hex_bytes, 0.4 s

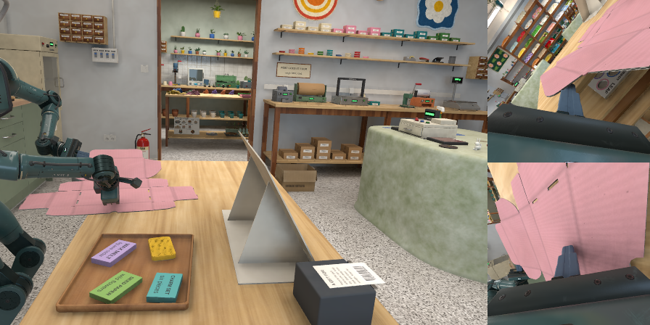R -400 428 1131, -10 69 72, 22 72 -66, 0. L -608 383 1469, 98 16 -8, -18 86 -49, 0. Base. Camera 1244, 1 24 97, 100 -5 0

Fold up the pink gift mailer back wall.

800800800800800800FF6BA271294A7B1A7782DFEF800800800
